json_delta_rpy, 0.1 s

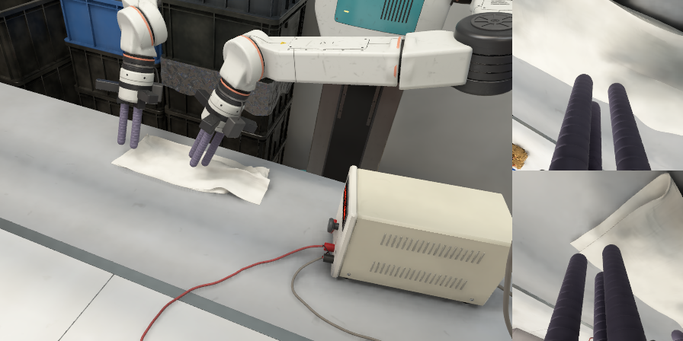R 540 -425 44, 34 -1 -94, -94 1 -34, 20. L 533 -262 45, 23 -33 -91, -47 78 -40, 20. Camera 1152 67 569, -75 -24 -62, -36 93 8

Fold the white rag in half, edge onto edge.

{"right": {"position": {"x": 0.5, "y": -0.1, "z": -6.7}}, "left": {"position": {"x": 0.0, "y": -0.3, "z": -5.9}}}
